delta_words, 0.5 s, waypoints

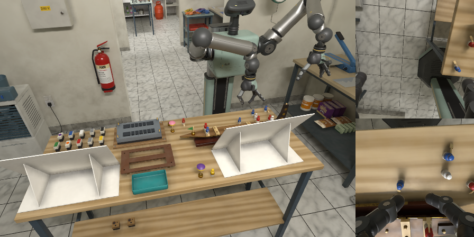R 387 710 1152, 1 100 0, 98 -1 21, 28, tips 0 -23 145, 23 103 129, 0 22 147, -23 100 131. L 749 584 1201, 0 100 0, -98 0 -20, 126, tips 0 76 145, 23 -102 129, 0 -74 147, -23 -102 129. Base. Camera 850, -2 58 81, 100 3 0

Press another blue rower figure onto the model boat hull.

R right 149 down 32 away 83 ccw 2 tipleft 1 close 1t500500500i500500500m500500500r500503497 L right 0t500500500i500499499r500499499 B500500500
